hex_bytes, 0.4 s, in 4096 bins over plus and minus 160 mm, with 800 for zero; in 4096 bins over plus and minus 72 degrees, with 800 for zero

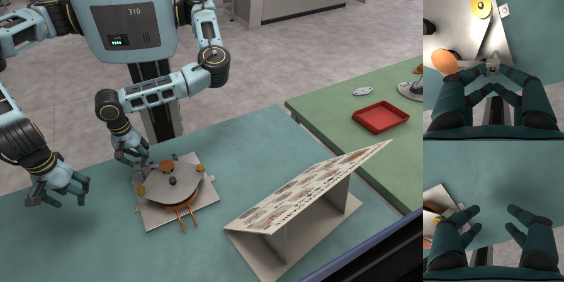R -393 547 329, 1 100 0, -100 1 -6, 44, tips 18 -30 131, 19 30 131, -19 30 131, -19 -30 131. L -261 588 490, 8 100 1, -100 8 -6, 16, tips 18 15 130, 19 -17 131, -19 -5 127, -19 6 127. Base. Camera 1555, -2 72 69, 100 3 0

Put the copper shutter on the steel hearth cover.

8008008008008008009B9800800800800800800800800800800800800801806859800800800FCE800800800800800800800800800800800800800800800
